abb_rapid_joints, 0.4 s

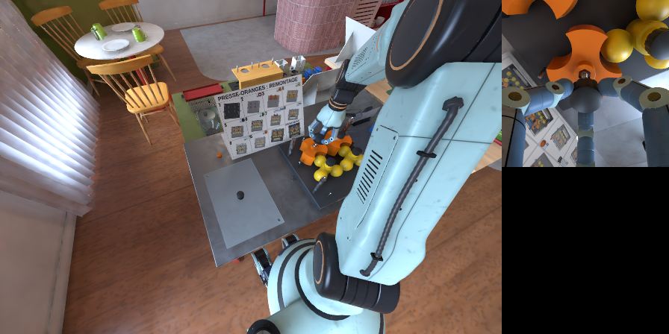R joints 36 16 107 8 49 -165, 364 -260 977, 1 1 -100, -56 83 0, 30, tips 0 -22 146, 20 12 146, -19 12 146. Torso joints 255. Base. Camera 38 183 1489, 49 -21 -85, -38 -92 0
MoveAbsJ [35.7,16.5,107.2,8.0,49.2,-164.7], vmax, fine, tool0;
g_MoveTo 29.7;
Set_thumb [0.0,-22.3,146.4];
Set_index [20.3,11.8,146.2];
Set_middle [-19.5,11.8,146.2];
Set_torso [255.0];
Set_base [0.0,0.0,0.0];

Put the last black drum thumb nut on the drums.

MoveAbsJ [35.3,17.9,107.9,8.2,47.0,-164.7], vmax, fine, tool0;
g_MoveTo 14.7;
Set_thumb [0.0,-19.7,145.5];
Set_index [17.1,10.6,145.1];
Set_middle [-16.0,9.2,144.7];
Set_base [0.0,-0.1,0.0];
